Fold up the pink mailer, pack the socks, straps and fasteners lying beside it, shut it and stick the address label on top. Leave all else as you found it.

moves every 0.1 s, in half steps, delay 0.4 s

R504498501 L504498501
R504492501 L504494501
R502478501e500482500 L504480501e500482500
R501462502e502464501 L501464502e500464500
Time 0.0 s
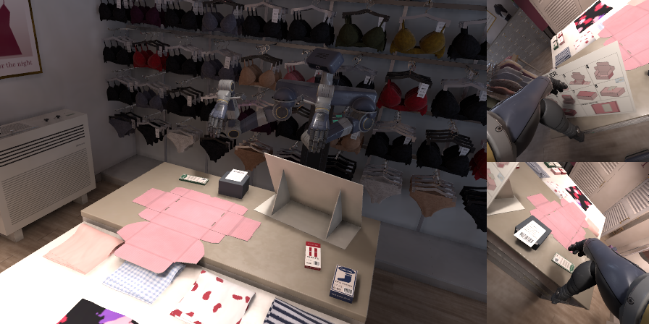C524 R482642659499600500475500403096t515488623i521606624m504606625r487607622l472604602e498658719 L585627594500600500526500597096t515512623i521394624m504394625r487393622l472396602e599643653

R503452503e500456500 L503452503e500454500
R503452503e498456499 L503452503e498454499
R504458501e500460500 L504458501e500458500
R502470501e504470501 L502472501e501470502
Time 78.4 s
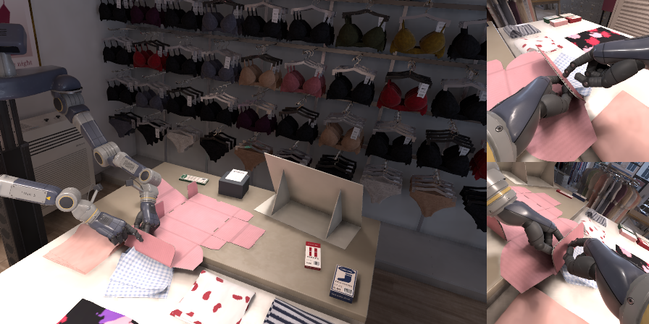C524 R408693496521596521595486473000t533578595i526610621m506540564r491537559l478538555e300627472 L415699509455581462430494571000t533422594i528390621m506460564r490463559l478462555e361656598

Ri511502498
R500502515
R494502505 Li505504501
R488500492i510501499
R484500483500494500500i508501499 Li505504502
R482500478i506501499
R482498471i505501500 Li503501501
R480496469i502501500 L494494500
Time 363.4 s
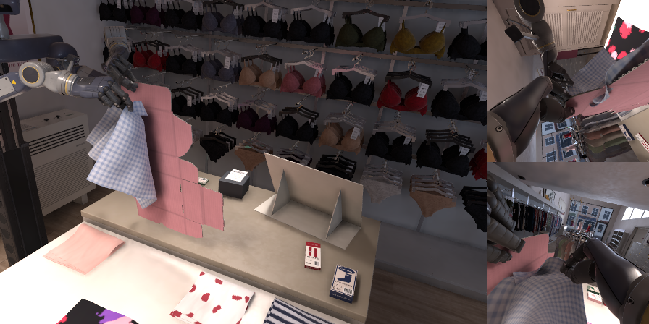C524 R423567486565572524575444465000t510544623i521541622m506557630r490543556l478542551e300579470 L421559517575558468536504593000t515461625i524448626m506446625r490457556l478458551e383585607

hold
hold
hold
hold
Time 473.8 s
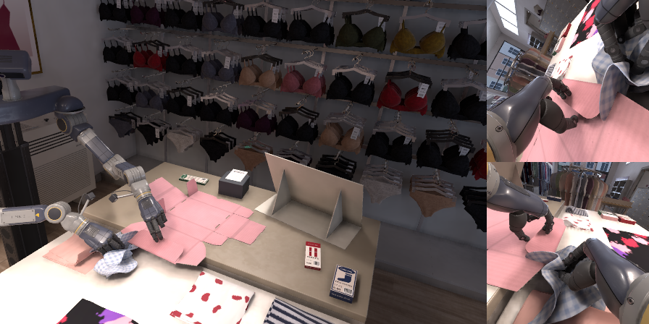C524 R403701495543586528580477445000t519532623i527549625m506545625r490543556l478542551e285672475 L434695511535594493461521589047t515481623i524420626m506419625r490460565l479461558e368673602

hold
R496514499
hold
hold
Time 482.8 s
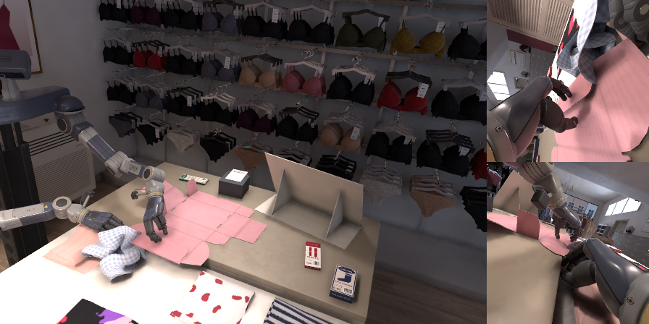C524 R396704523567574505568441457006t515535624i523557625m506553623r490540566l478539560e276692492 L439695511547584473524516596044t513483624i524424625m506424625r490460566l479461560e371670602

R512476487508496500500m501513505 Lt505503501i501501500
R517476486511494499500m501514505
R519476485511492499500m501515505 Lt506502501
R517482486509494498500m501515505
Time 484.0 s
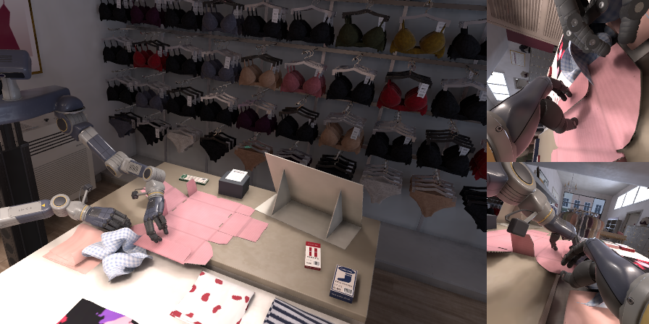C524 R402693519567571521571446455010t515535624i524559625m506561626r490540566l478539560e281683483 L439695511547584474525516596046t513485624i524423626m506424625r490460566l479461560e371669602

R523488486511494497500e516472482 Li501503499
R523492486511494499500e517476486 Lt510498500
R522494488508496500500e516480490 Lt510498501
R513496491504498499500 Li501504500
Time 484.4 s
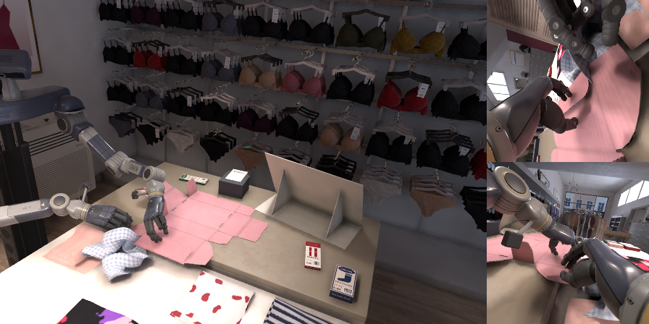C524 R405689518567569527572447455009t515535624i524559625m506559625r490540566l478539560e282680480 L439695511547584474525516596046t514484624i524423626m506424625r490460566l479461560e371669602

hold
R500500500 Lt510497500
hold
hold
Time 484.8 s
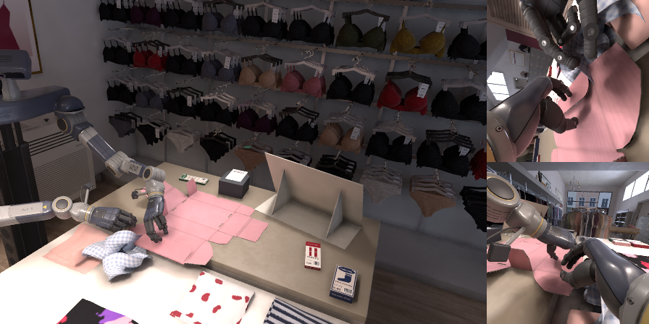C524 R410688515567566535573450454009t515535624i524559625m507559625r490540566l478539560e286674477 L439695511548584474525516596046t514484624i524423625m506424625r490460566l479461560e371669602

Lt510497500
Li500504500
hold
R494502505494502500500t500496500i500505500m500505500 Lt511497499
R484502510480508502500
R476500511472514502500t500492500i500508500m500508500 Lt511496499i500504500
R473498513470516503500t500493500i500506500m500507500
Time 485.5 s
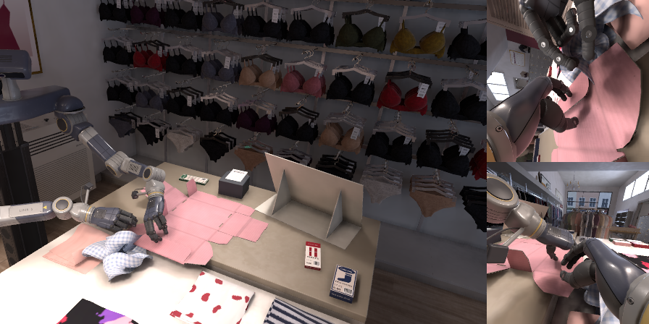C524 R410688515567566535573450454009t515535624i524559625m507559625r490540566l478539560e286674477 L439695511548584474525516596045t514484625i524423625m506424625r490460566l479461560e371669602

R475500513468516503500t500493500i500506500m500506500 Lt510497500
R477502514468516503500t500492500i500507500m500507500e513510512
R481508513472514502500i500506500 Li500505499
R491520510481508501500t500494500i500506500m500505500 Lt509498500
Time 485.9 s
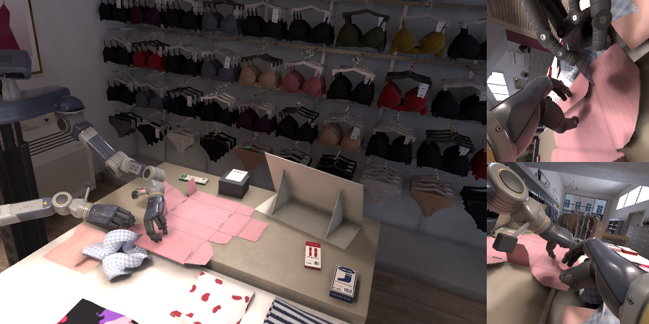C524 R406688516568571520571444457022t515528624i524566625m507566625r490540566l478539560e285677479 L439695511548584474525516596044t516483624i524423626m506424625r490460566l479461560e371669602

R500530506489504501500i500503500m500503500
R507532504
R509532505 Lt509498501
R510532503e505506510
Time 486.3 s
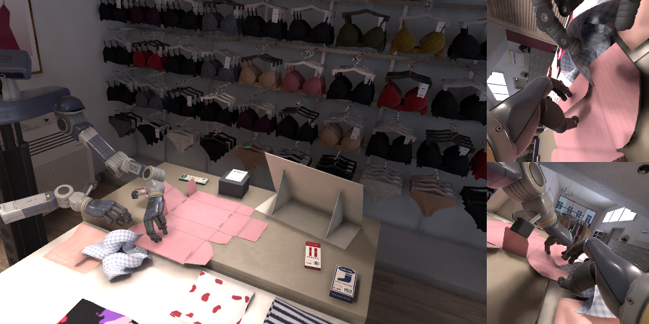C524 R401689518568573497567436462039t515520624i524574625m507574625r490540566l478539560e287680482 L439695511548584474525516596044t516482624i524423625m506424625r490460566l479461560e371669602

R510530501
R512524502 Lt509499500i500503500
R513516500t500501500i500499500m500499500
R514508496 Lt508499500i500502500
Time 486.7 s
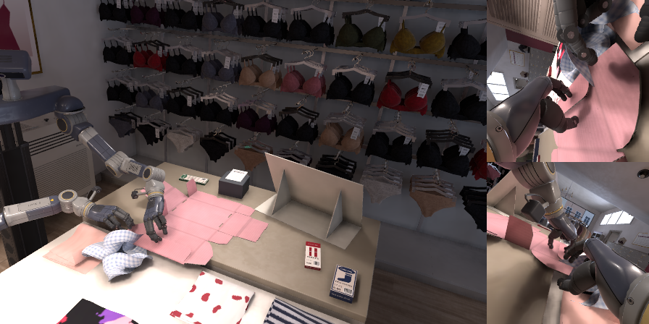C524 R403696519567574494567435463044t515517624i524576625m507576625r490540566l478539560e287683486 L439695511548584474525515596043t516482624i524424625m506424625r490460566l479461560e371669602

R512504493t500503500 Lt508499500
R512500493t500507499i499497499m500497499r500500498l501500499
R510498495t500507499m500496499r500500497l501500497 Lt508500500i500501500
R505500497t500507499i500497500m500496499r500500497
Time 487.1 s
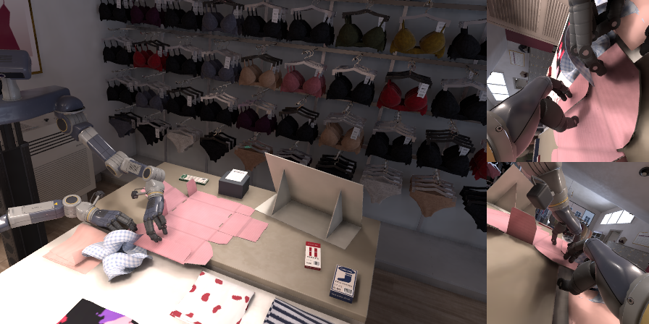C524 R406701519567574494567435463043t515518624i524575625m507576625r490540566l478539560e288684487 L439695511548584474525515596043t516482625i524425625m506424625r490460566l479461560e371669602

Rr500500497l500500497
Rt500500501i501498501m500501501r500500503l500500502
Rt500500501i500496500 Li500500501
Rt500501501i500495500
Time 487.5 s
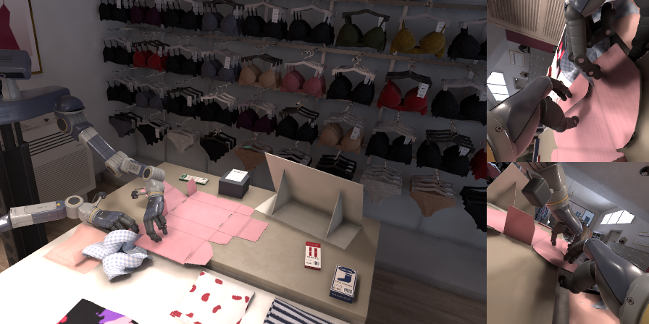C524 R408701517568573494567435464033t515524623i523573625m507573625r490540564l479539558e290683488 L439695511548584474525515596043t515482625i524425625m506424625r490460566l479461560e371669602

Rt500503500i500495500 Lt508501500i500499500
Rt500504500i500495500 Li501499500
Rt500504500i499500500
Rt500503500i500501500 Lt507501500i501499500
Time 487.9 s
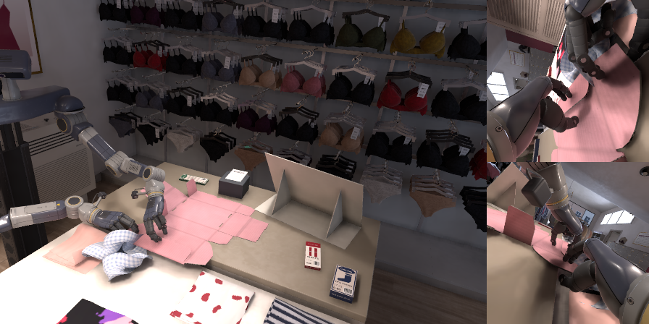C524 R408701517568573494567435464030t515526624i524569625m507574625r490540566l479539559e290684488 L439695511548584474525516596043t515482624i523425626m506424625r490460566l479461560e371669602

Rt500503500
Rt500503500 Lt507502500
Rt500503500 Li501499500
Rt500503500
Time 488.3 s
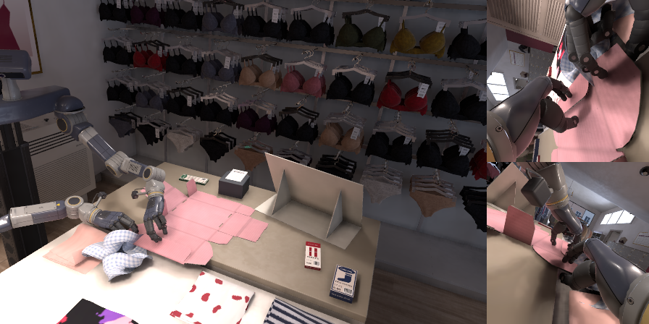C524 R408701517568573494567435463025t515531624i524567626m507574626r490540566l479539559e290684488 L439695511547584474525516596043t516482624i523424625m506424625r490460566l479461560e371669602

Rt500503500 Lt507502501i501498500
Rt500503500
Rt500503500
Rt500499500i500498500m500499500
Rt500503499i499496499m499496499r500500499 Lt507503501
Rt500506498i499495499m499495499r500500497l500500498 Li501499501
Rt500505498
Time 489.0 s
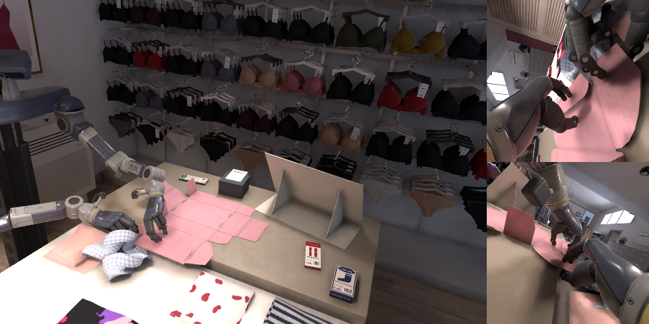C524 R408701518568573494567435463020t515536624i524567626m507574626r490540566l479539559e290684488 L439695511548584474525516596043t515482624i524424625m506424625r490460566l479461560e371669602

Rr500500497l500500497
Rr500500497 Lt507504500
Rl501501498 L498520501504500501500t506503500i501500500
Rr499501498 L496516501513500500500
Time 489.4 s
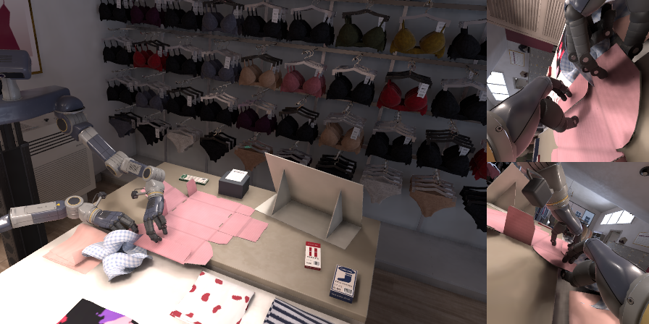C524 R408701518568573494567435464018t515537624i524566625m506574626r490540566l479539559e290684488 L439695511548584474525515596044t515482624i524423625m506424625r490460566l479461560e371669602

L496510499521500498500t503501500i500501500
R500502500 L497508497524498497500t501500500i500501500
Ri500496499r500501499l500501499 L496506499522498496500t499494500i500503500m500502500r500500499l500500499
R490500505t500504499i500495499r500501498l500501498 Lt499491499i500505499m500504499r500500497l501500497
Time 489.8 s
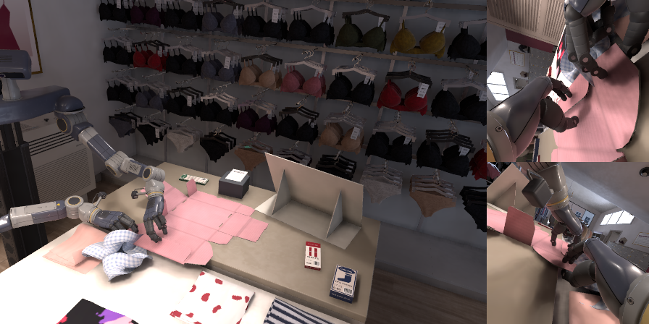C524 R408700518568573494567435464016t515539623i524566625m506573625r491540561l479539556e290684488 L439695511548584474525515596044t515482624i524424626m506424625r490460566l479461560e371669602

R480500511t500505499m500498499r500501498
R473500513i499494498r500501498l500500498e486506498 Lt499503500i501501500m500499500r500500501l500500501
R473500513t500504499i498492498m500497499r500501498e486504498 Lt499506501i501498501l500500502
R476502511t501505499m500496499r500501498l500501498e485506502 Li501495502
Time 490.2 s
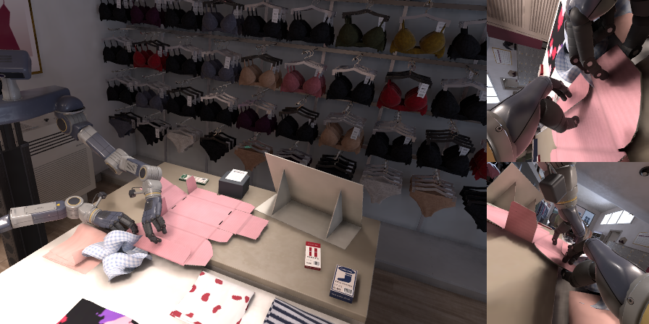C524 R408701517568573494567435463014t515539623i524566625m506570625r490541560l479540555e290684488 L438695510550586487524500597043t517482624i523424625m506424625r490460566l479461559e372664599

R478502512t501504499e487508502 Li502494501l500500501
R483502507i500495499m500495499e493504502 Lt500501500i502494501
Rt501504498i500494498r500501499 Lt500501500i502493501
Rt501500500i500497499m500500501 L501512504491500503500i501494501
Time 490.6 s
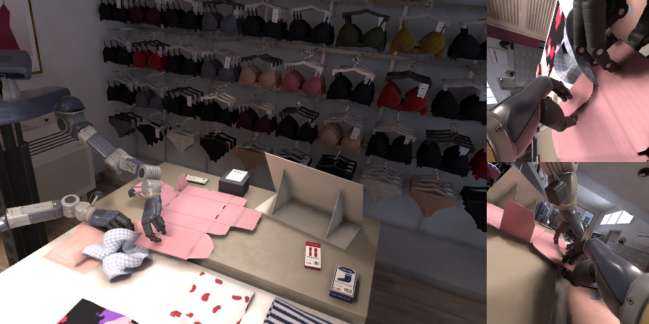C524 R403700519568573494567435463012t515541623i524565625m506570625r490542558l478541552e286685487 L438695511550586488524499597037t515479624i523429624m506426625r491460565l479461559e373664598

Rr500500501l501499501 L500518506477500506500t500501500i501494501m500499501
Rt500501500i500499500r500499502l501499502 L502522509473500506500
Rr500499503 L500526506477500508500t501501500m500499500
Rl500499502 L501526502488500507500t502501500i501498500
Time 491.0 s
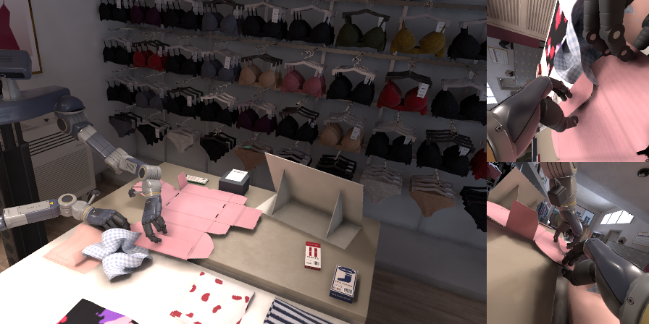C524 R400701521568573494567435463006t515543622i523562625m506566624r490543556l478542551e284686488 L438695511550586488524499597041t515481625i524425625m506425625r491460566l479461560e373664598

Rm500499499 L502526501497502503500t504501500i501500499
Lt506502501i501502499
Lt505500501i500499500m500501500
R502504499502502501500 L500526500501500502500t505495500i500503500m500503499r500500499l500500499
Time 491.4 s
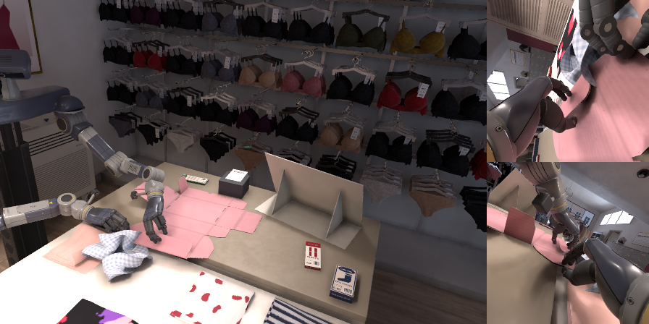C524 R400700521568573494567435464006t516543622i523560624m506568625r490542558l479541553e284686488 L438696511547584472524518595045t512482624i524420626m506424626r491460566l479461560e370671603

Lt504493500i499504500r500500497l501500497
hold
Rt500499500i500501500r500499501 L502524501m500501500r500500497l501500497
R502502501t500492502i500503501m500499501r500500502l500500502 Li500505500r499500497l500500498
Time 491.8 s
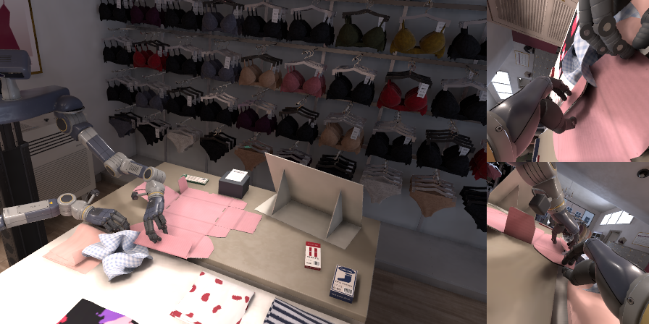C524 R400700521568573494567435464006t515544622i523560624m506569624r490542559l478540554e284686488 L438696511547583470524520595046t511482624i524419625m506424625r491460566l479461560e370671603

R506498494499498502500t500483502i500509501m500501501r500500502l500499504 Lt506499501m500500501l500499498
R519490479499494502500t500476502i500515501m500507501r500500502l500500503 Lt506500501i500504500m500499501r500499498
R520488475500492500500m500509500r500500502l500500502 Lt506501501r500499500
R510492486l500500502 Lt506502501m500498500l500500501
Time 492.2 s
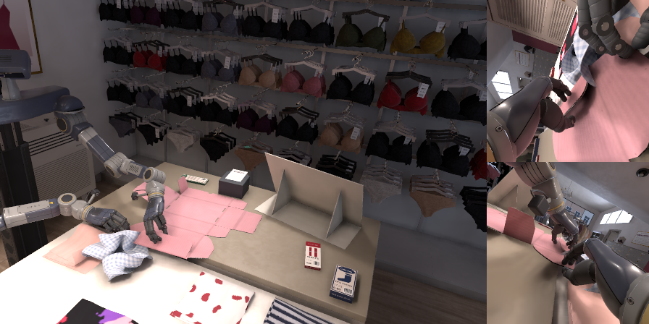C524 R400700521568573494566435463006t515543622i523560624m506569624r490542560l478540554e284686488 L438696511546583470524521595041t509478623i523419625m506427624r491460563l479461556e370671603

R506498495m500502500r500500502 Li500503500r500500502l500500502
R511502497l501500501 Lt505502501r500500502
R515502498m500499500r500500502l501500501 Lr500500502l500500502
R518500497r500499501 Lt506503501r500500502
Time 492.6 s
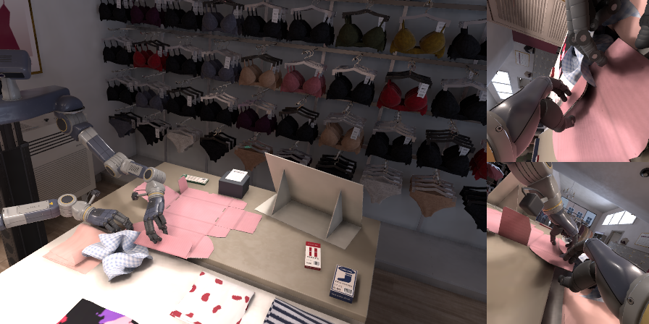C524 R402699518568574496568435465038t515521625i523574625m506575625r490542562l478540558e285684485 L438696511546583470524521595041t510479624i523419625m506426625r490459560l479460555e370671603

R516500496
R514502496r500499501e513490498 Ll501501501
R511496497 Lr500500501
R504488499
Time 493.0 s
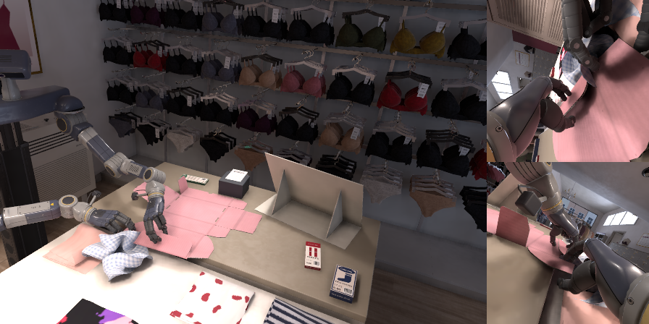C524 R405699517568574496568435466044t515518625i523576625m506577625r490542564l479540559e286683485 L438696511546583470524521595042t509479624i523419625m506425625r490459563l478460557e370671603

R500484500t500501499i500499500m500499500
R499482502502498499500
R500480500504496499500t500502500
R502480499506496500500t500508499i500497499m500498499r500500499l500500499
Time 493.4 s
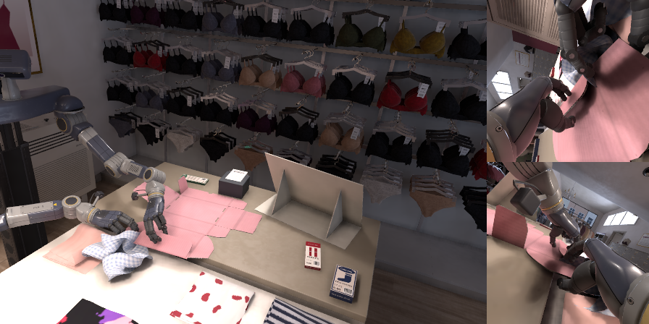C524 R408698516568573496568435466044t515517625i523576625m506576625r490540566l479539560e289681485 L438696511546583470524521595042t510479624i523419625m506425625r490459564l479461558e370671603

R505478497508494500500t501516498i500493499m500494499r500500497l500500497
R506476495510492501500t502524494i499489498m500490497 Ll500500501
R508476494512492502500m500492498r500500497l501500497
R510480495514492502500t501519493i499493498m500494498r500500497l501501498
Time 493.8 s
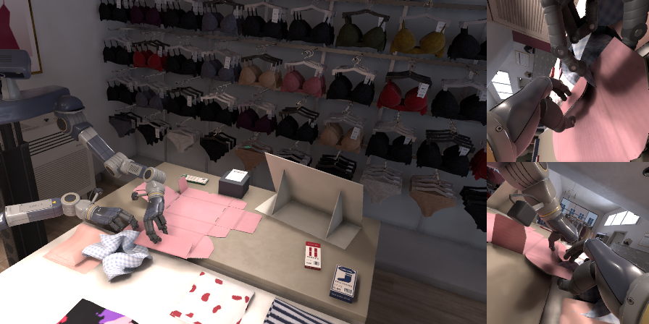C524 R407695516568573498568436466043t515518624i523575625m506576625r490540566l479539560e289680484 L438696511546583470524521595042t510479624i523419625m506425625r490459565l479461558e370671603

R512482495514492502500t500508498i500499500m500499500l501501498
R514484494514492502500t501509497i500499500m500498500r500500497l500500498
R517486491514492502500t501502500i500502501m500501501l500500498
R522488488514492502500t502507497i500499500m500499500r499501497l500500498
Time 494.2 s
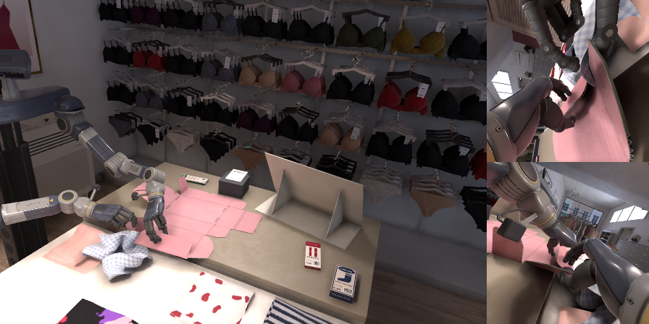C524 R408690516568573506570438465020t516532622i523566624m506568623r491540563l479540557e289676480 L438696511547583470524521595042t510479624i523419625m506425625r490459565l479461559e370671603

R524490489513492504500t501508496i500498499m500499499l500501498
R526492489513494506500t502517493i499489497m499490497r500501498l500501498
R522494490509498505500t501515495r500501498e520464489
R510496495504500501500i500493499m500493499r500501499l500501499e510480495
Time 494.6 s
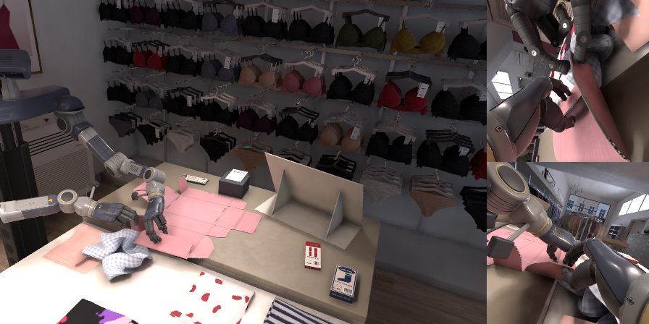C524 R412687515565573519574444463010t516539620i522563623m506564622r491540559l479540554e291670477 L438696511547583470524521595042t510479624i523419625m506425625r490459565l479461559e370671603

R502498499t501513495i500491498m500494499r499502499e502494499
Rt501512495
Rt501511496i499493498m500495499
Rt500508498i499495499m500497500
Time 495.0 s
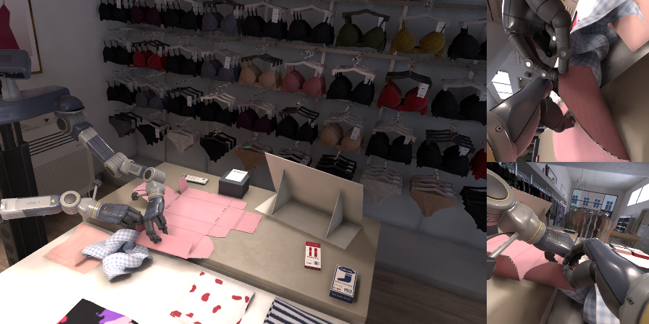C524 R416685513562573529577450461000t517545619i522559623m505558621r490541557l478541552e295662474 L439696511547583470524521595042t510479624i523419625m506425625r490459565l479461559e370671603

Rt500505499i499497500m500499500
R499504502t500503500i500498500m500499500
R488508507496502499500t500501499i500499499m500499499
R476512511490504497500i500499499
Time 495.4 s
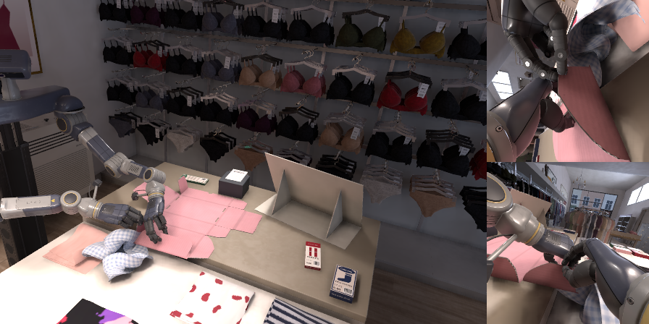C524 R417684513562573529577450461000t517544620i523557623m506557622r490543556l478542551e295661474 L439696511547583470524521595042t510479624i523419625m506425625r490459565l479461559e370671603

R469516513485506495500t500499499i500500499m500500499
R471518514482508497500
R473520513484510497500t499498500i500501500m500501500
R473518513485508500500t500496500i500504500m500504500 L499520504
